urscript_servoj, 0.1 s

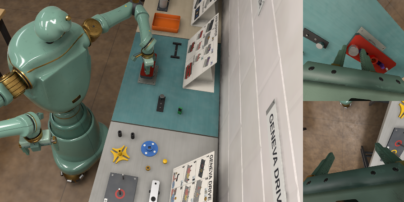R joints 138 74 -111 122 -115 125 -135, 370 -344 278, 0 0 -100, 65 76 0, 110. L joints 64 88 -59 130 122 -108 130, 339 382 135, 0 0 -100, -81 59 0, 36. Torso joints 330. Base. Camera 1026 -502 1407, -34 47 -82, 78 63 4
servoj([2.4069, 1.2830, -1.9318, 2.1215, -1.9998, 2.1745, -2.3591]) # right
rq_move(0) # right
servoj([1.1132, 1.5297, -1.0351, 2.2684, 2.1243, -1.8821, 2.2714]) # left
rq_move(172) # left
set_torso([0.330])
set_base([0.000, 0.000, 0.0000])

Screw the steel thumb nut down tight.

servoj([1.0924, 1.5282, -1.0152, 2.2698, 2.1226, -1.8833, 1.7853]) # left
rq_move(255) # left
set_base([0.000, 0.000, 0.0003])
